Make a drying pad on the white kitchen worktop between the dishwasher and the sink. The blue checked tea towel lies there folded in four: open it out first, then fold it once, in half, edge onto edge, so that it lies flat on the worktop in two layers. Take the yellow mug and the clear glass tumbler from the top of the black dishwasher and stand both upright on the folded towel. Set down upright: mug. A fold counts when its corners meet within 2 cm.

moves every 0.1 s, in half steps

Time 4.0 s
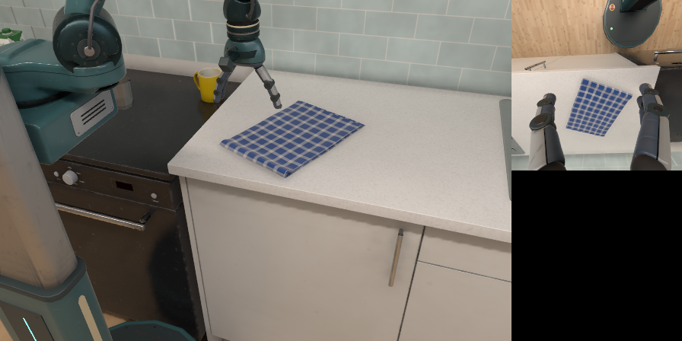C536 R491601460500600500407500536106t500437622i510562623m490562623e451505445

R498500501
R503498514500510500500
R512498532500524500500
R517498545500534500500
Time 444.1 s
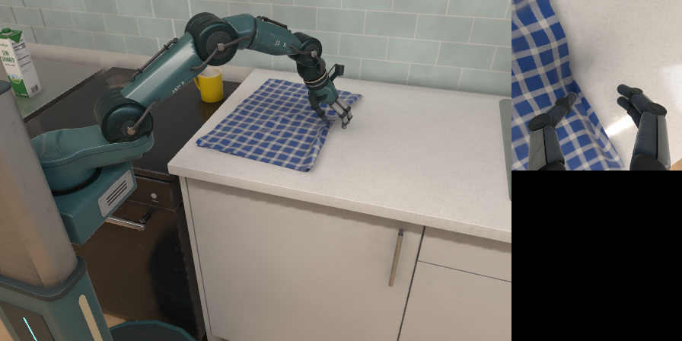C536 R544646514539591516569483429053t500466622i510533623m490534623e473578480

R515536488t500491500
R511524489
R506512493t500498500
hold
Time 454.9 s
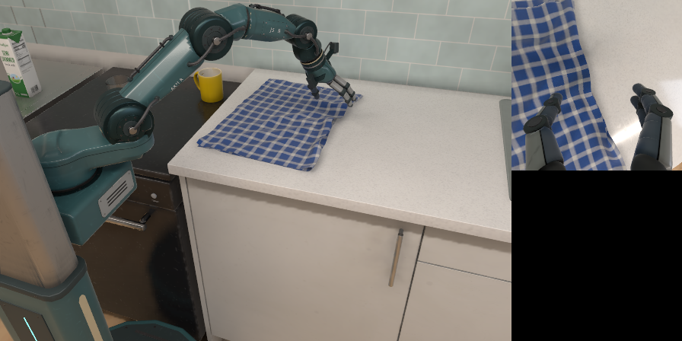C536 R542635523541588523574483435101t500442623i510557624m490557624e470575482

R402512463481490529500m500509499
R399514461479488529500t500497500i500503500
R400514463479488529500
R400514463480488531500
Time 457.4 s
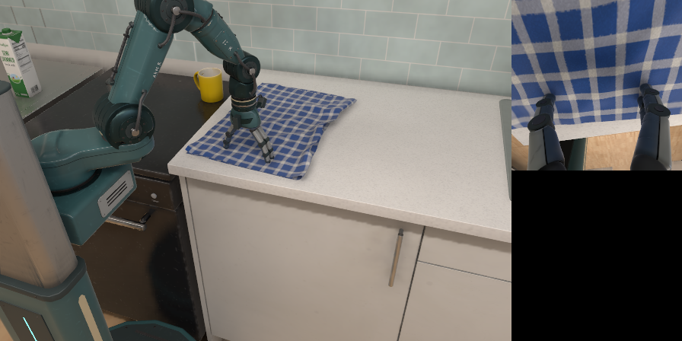C536 R487655495501600500587500450106t500436622i510563623m490563623e454557473

R485500484e496496484
R491500488
hold
hold
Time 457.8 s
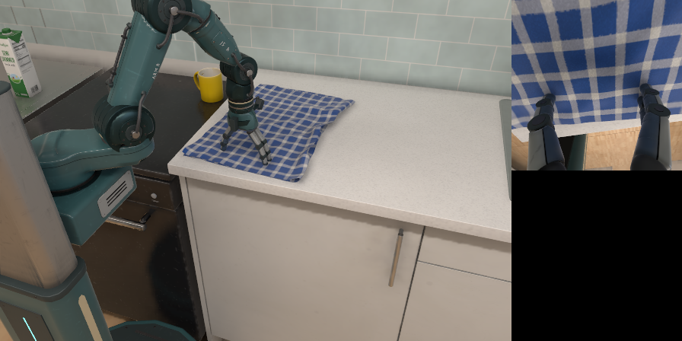C536 R486655493500600500587500450106t500436622i510563623m490563623e453557470

hold
hold
R498480501t500501501
R503458503502500499500
R524448512507502495500
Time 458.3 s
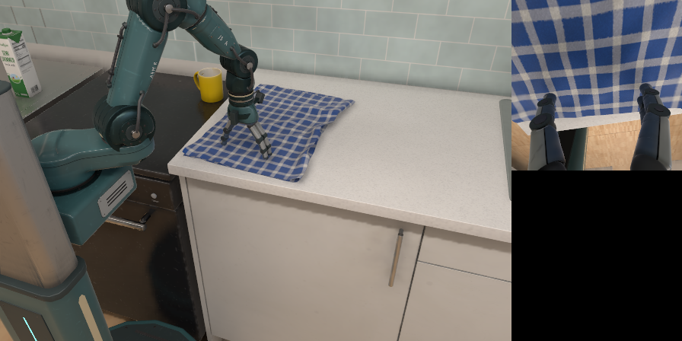C536 R487650494501600501587500450106t500437623i510563623m490563623e451555469

R547448523510506492500t500499500
R566458532513508491500
R577468539517510489500
R582470541518510487500
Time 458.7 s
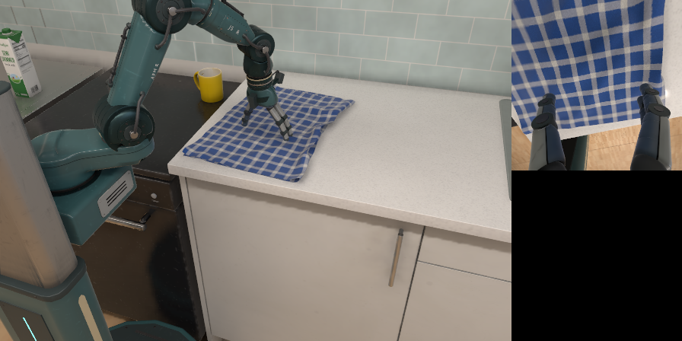C536 R502641502508599511583499444106t500436622i510563623m490563623e453556469

R582470541518510487500
R580470542518510487500
R580472542520510486500
R581476544519510482500
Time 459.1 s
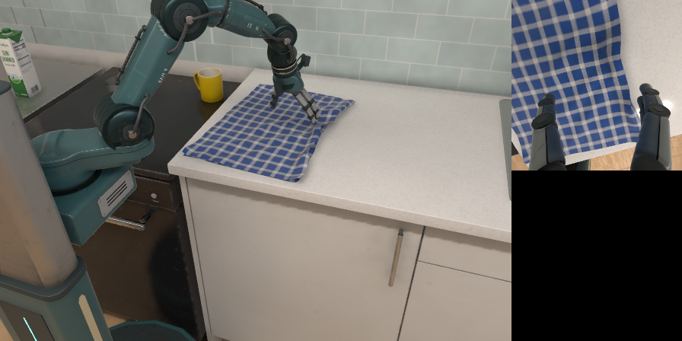C536 R520635511519595523579500439106t500436622i510563623m490563623e460561471

R581484548517510478500
R577492554515510473500
R574498557514512469500
R572500560513512467500
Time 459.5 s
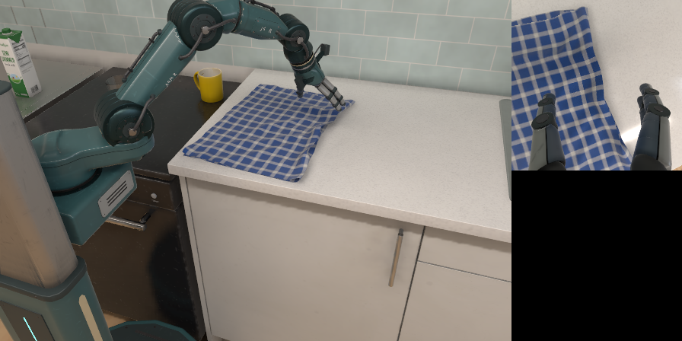C536 R537634523538587530573492432106t500436622i510563623m490563623e466568477

R572502560513512467500
R571502556513512467500
R565502552512510470500
R551500543511508474500
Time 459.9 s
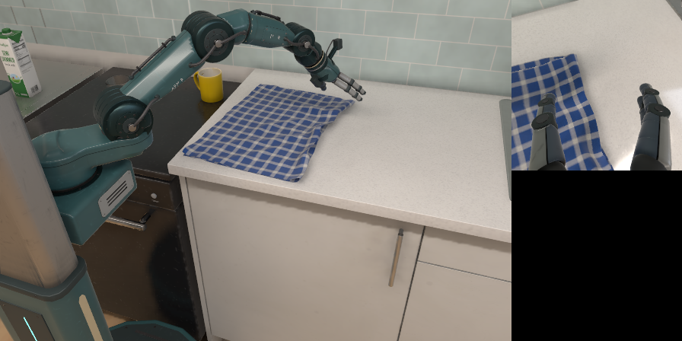C536 R552635535557575534565483426106t500436622i510563623m490563623e471578486

R538500532510506481500
R520498518505504490500
hold
R497498499
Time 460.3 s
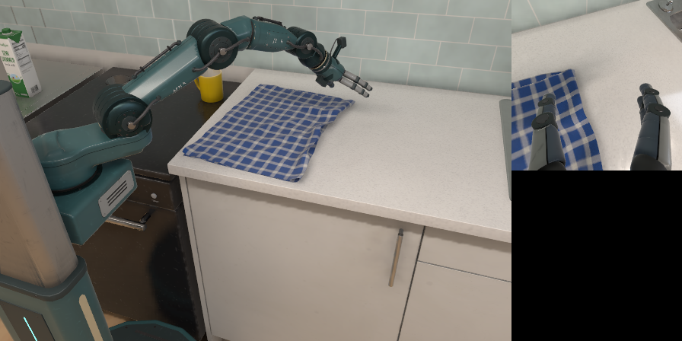C536 R556635538563570534562482424106t500436622i510563623m490563623e472583490

R497498499501500497500
hold
R497498499
hold
R499502496
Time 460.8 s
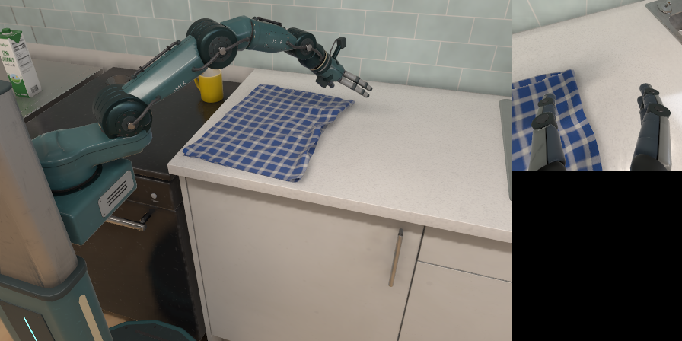C536 R557635538563569535562482424106t500436622i510563623m490563623e472583490

R505518492507504495500
R510534488515508488500
R511544485518508487500
R512548487518506487500
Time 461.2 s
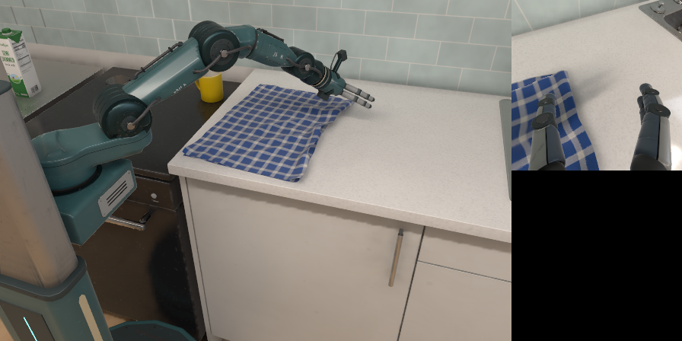C536 R559642536570561538557485419106t500436622i510563623m490563623e473584489

R509550490512504491500
R504548499
R501540504
R501528504
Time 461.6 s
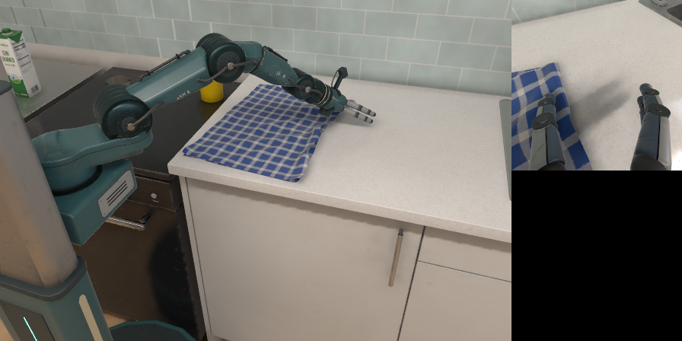C536 R561652536572558539556486418106t500436622i510563623m490563623e476591489

R501514502
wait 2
Rt500501500
hold
R499500503500502500500
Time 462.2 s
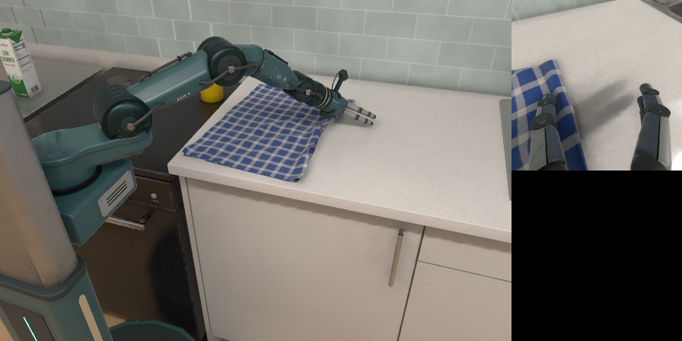C536 R561653536572557539556487418106t500436622i510563623m490563623e476593489

R503500507
R504500511
R506500510
R505500509
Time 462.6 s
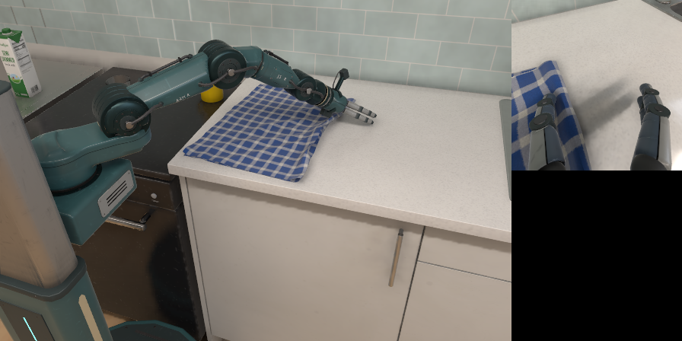C536 R562654538572558539555487418106t500437622i510563623m490563623e476596491

R505500509
R505500509
R505500509
hold
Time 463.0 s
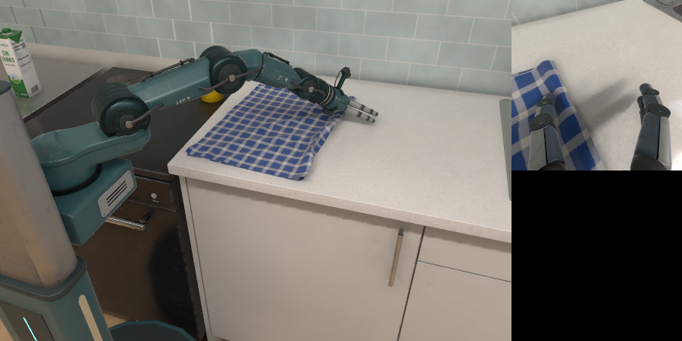C536 R564654541572558539555487418106t500436622i510563623m490563623e476600492

hold
hold
R499480496
R496458495498500501500
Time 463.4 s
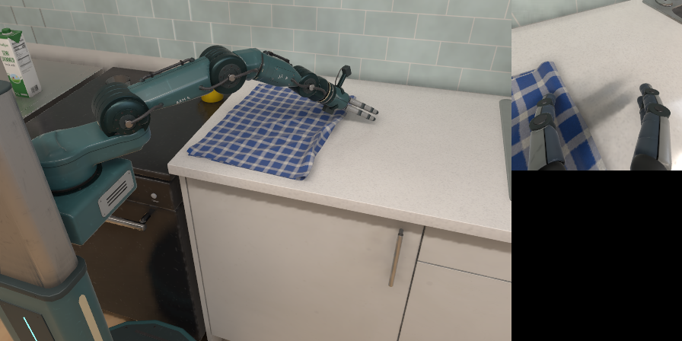C536 R564651541572558539555487418106t500436622i510563623m490563623e476599492

R485440484495496504500
R472434472493492509500
R463436461490490512500e492426452
R455442455489490515500e488434447
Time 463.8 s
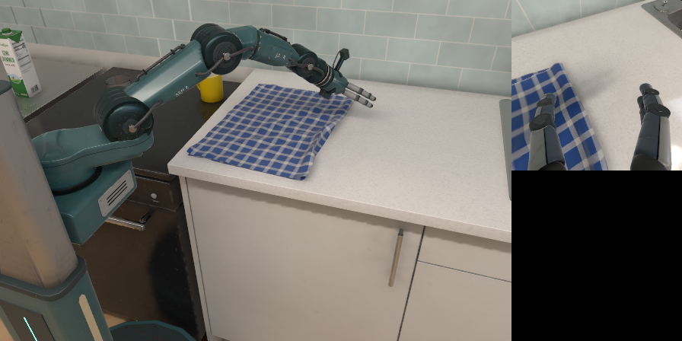C536 R559640536567564539560486421106t500437622i510563623m490563623e474585486

R454446453488488518500e484442453
R456450459488488518500e481452462
R462456468491490514500e484464470
R470466473492492512500
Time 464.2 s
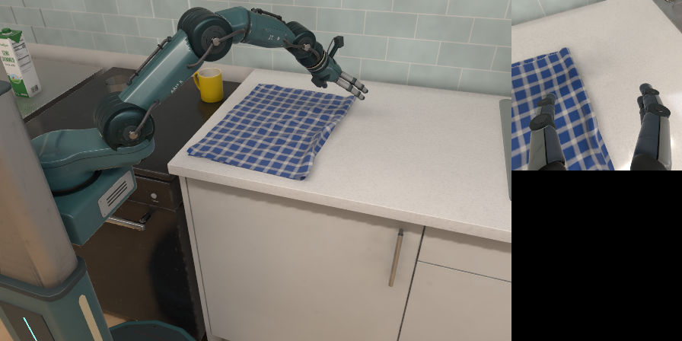C536 R550629527555574538567487427106t500437622i510563623m490563623e470574478

R483480483
hold
hold
hold
R498512484496506506500
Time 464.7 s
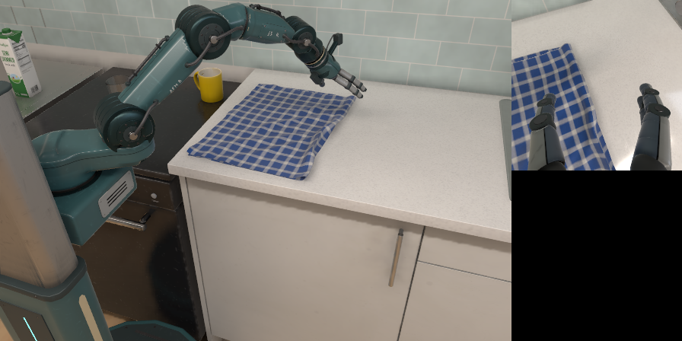C536 R549628525553576538569487428106t500437622i510563623m490563623e470572476

R499528470493510509500
R500538466492514512500
R500540466490514512500
R501540463490514512500
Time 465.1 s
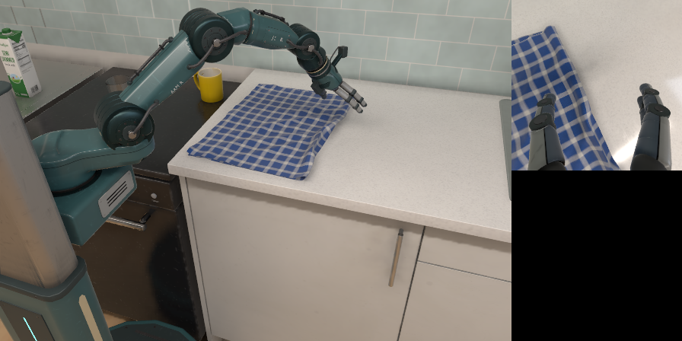C536 R549636519549582528563489423106t500437622i510563623m490563623e472574477

R501540463490514512500
R502542465491514510500
R503544469493512509500
R506544476496506506500
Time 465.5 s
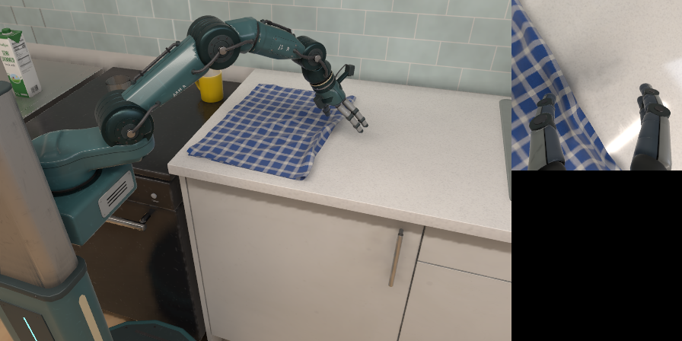C536 R550646511545588518556488418106t500437622i510563623m490563623e475579477

R511542483
R512534487
R509522490
R505510496
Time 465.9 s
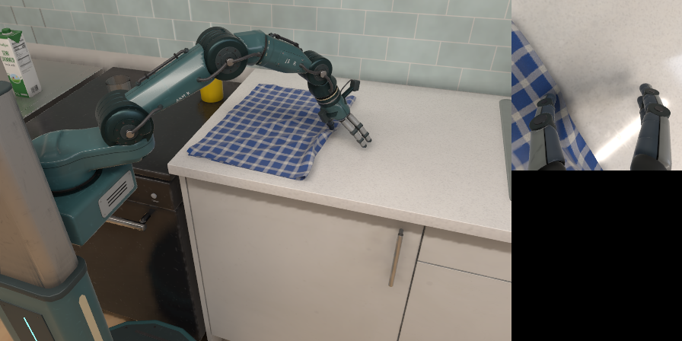C536 R553653509544588517556488418106t500437622i510563623m490563623e478584477

R501502497
hold
hold
R497478497497500499500
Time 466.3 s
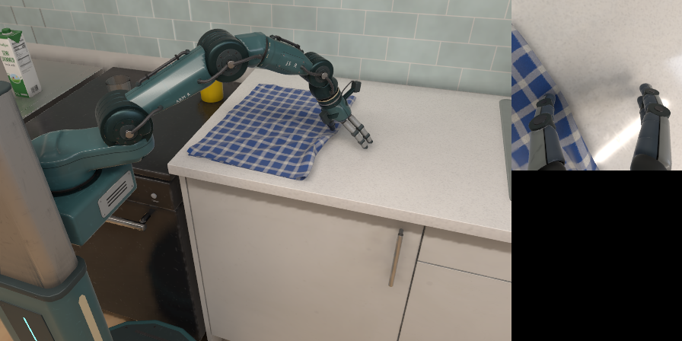C536 R553654508544588518556489418106t500436622i510563623m490563623e478585477

R493460494
R480454488
R464462479499500498500
R458472473
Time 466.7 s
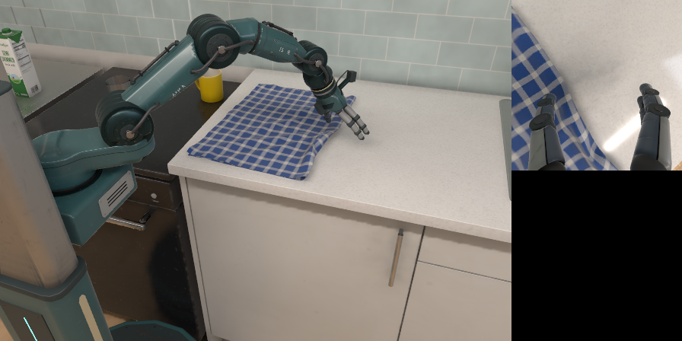C536 R549645505545588517556487418106t500437622i510563623m490563623e474576475

R456484470
R463504465
R472520466
R492534473
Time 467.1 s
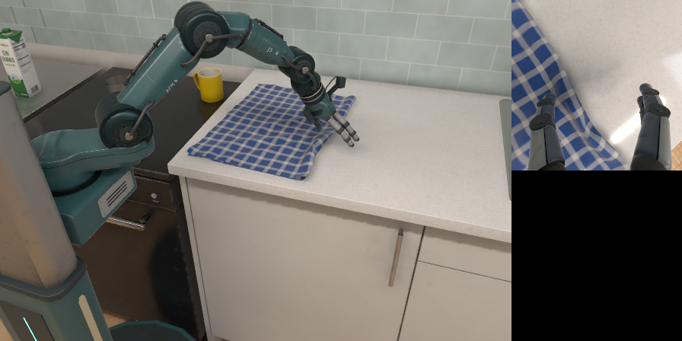C536 R542647498545588517556487418106t500437622i510563623m490563623e470569470

R505538481
R512532487
R512520491
R505510496
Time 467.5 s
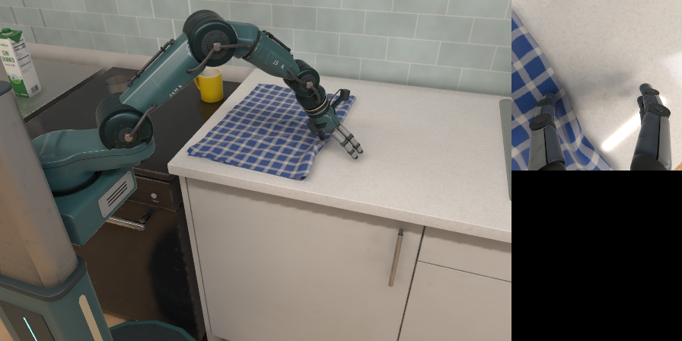C536 R545653496544588516556487418106t500436622i510563623m490563623e473573469

R499502498
hold
hold
hold
R493476494
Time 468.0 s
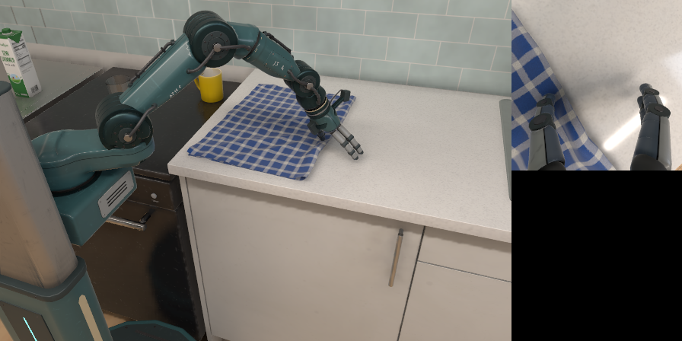C536 R545653496544588517556487418106t500436622i510563623m490563623e474573469

R489454487500502500500e484474480
R478450476
R467460465
R461482459
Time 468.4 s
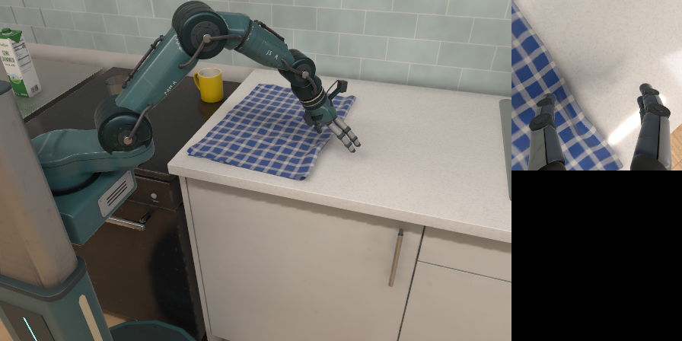C536 R541645491545588516555488417106t500437622i510563623m490563623e469566464

R462504457
R480528465
R501542474
R511540483
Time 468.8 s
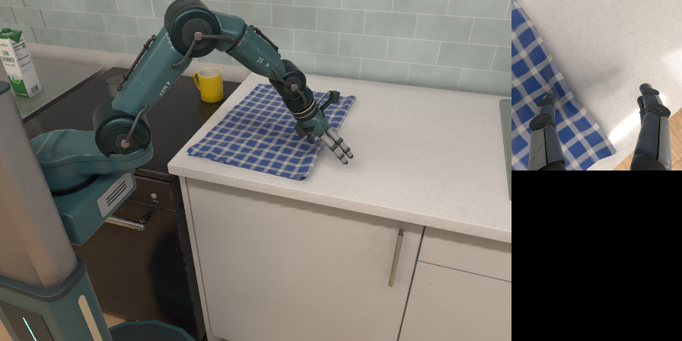C536 R537650484544588516555487418106t500437622i510563623m490563623e468565460

R513528491
R507514495
hold
hold
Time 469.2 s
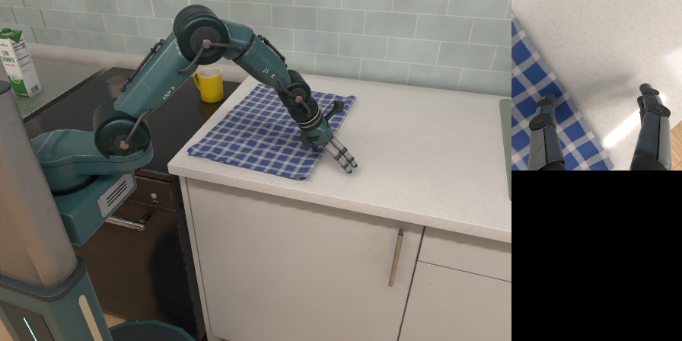C536 R539653483544588517555488417106t500436622i510563623m490563623e471568459

hold
hold
R500480500
R500458504499498498500
R498444518
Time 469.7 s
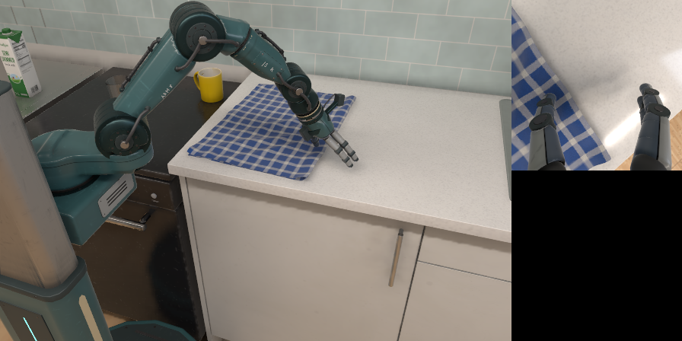C536 R539648483545588517556487418106t500436622i510563623m490563623e469566459

R496440534501498497500
R495440547
R495442553501500497500
R496444555
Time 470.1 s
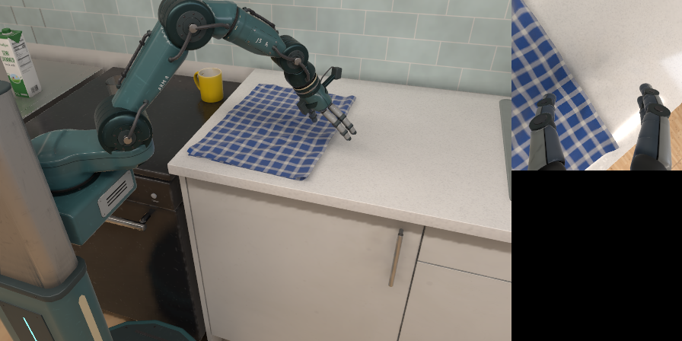C536 R539636494546587518556487418106t500437622i510563623m490563623e464562463

R495446553501500497500
R494454545501500497500
R494464534
R496478519
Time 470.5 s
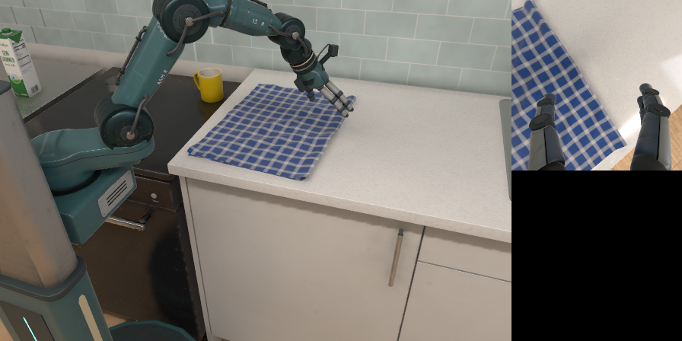C536 R538627503547586518556487418106t500437622i510563623m490563623e461561469

hold
hold
hold
R477500519502492499500
R458502542503482501500
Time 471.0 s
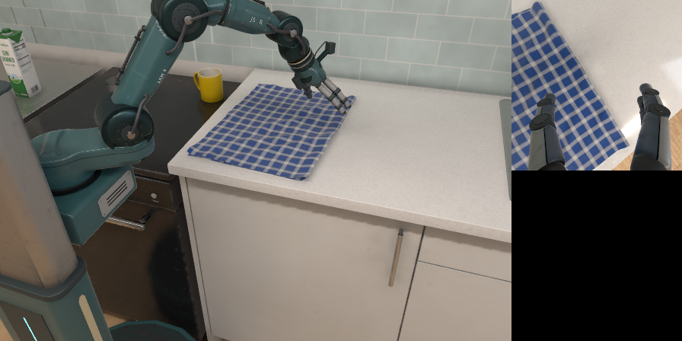C536 R535627506546586521559488420106t500437622i510563623m490563623e461560469

R442504561503476501500
R435504570503472503500
R429504577503470503500e480496510
R428506579505468502500
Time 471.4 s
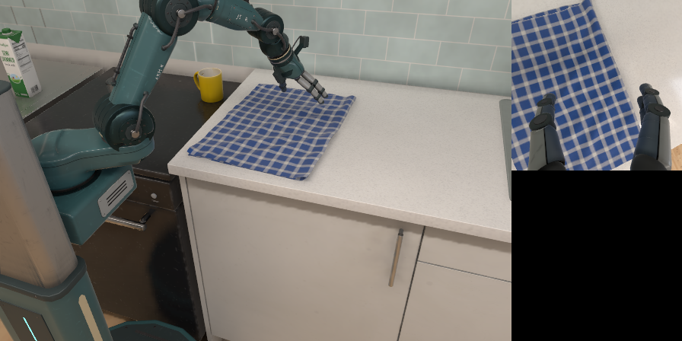C536 R522628522539586531574490434106t500437622i510563623m490563623e456559472

R427506577505468502500
R426504580503468503500
R426504580503468503500
R426506580505468502500
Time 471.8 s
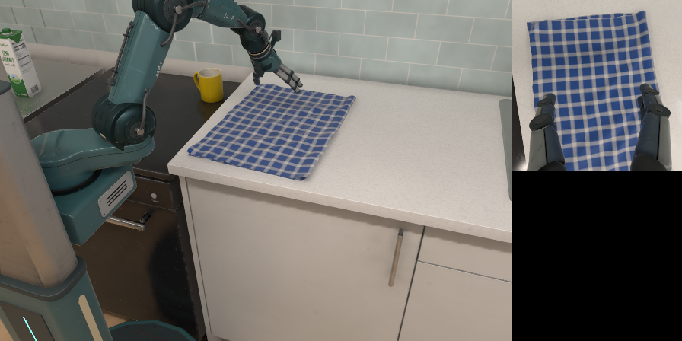C536 R508629537531586540587493450106t500437622i510563623m490563623e452559477

R428506579506468504500
R426504580504466505500
R428504579505468502500
R428506579505468502500
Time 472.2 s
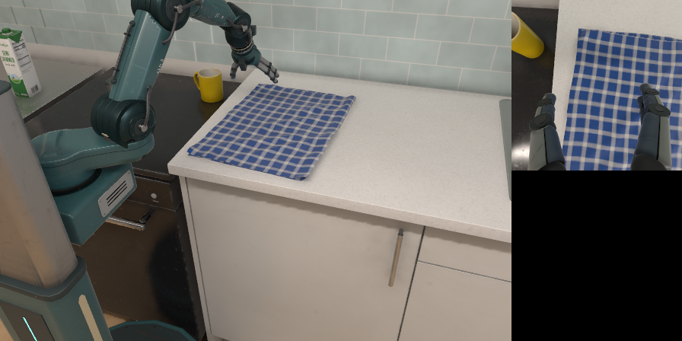C536 R491631557516585550597496475106t500437622i510563623m490563623e450561484

R428504579505468502500
R428504579503468503500
R428506579503468503500
R428506579505468502500
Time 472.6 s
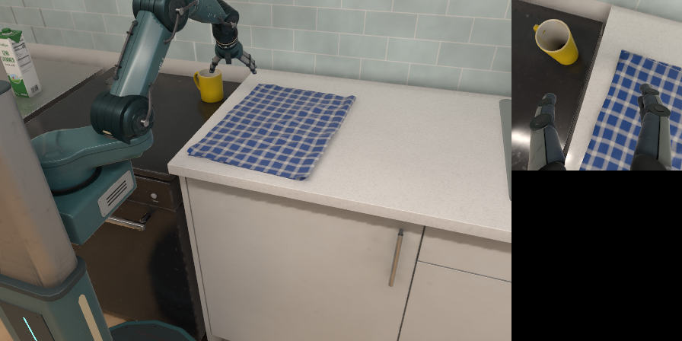C536 R475633574502584554600498499106t500437622i510563623m490563623e447565494

R428508579505468502500
R431510578505470502500
R438514573505474502500
R446518566503478503500
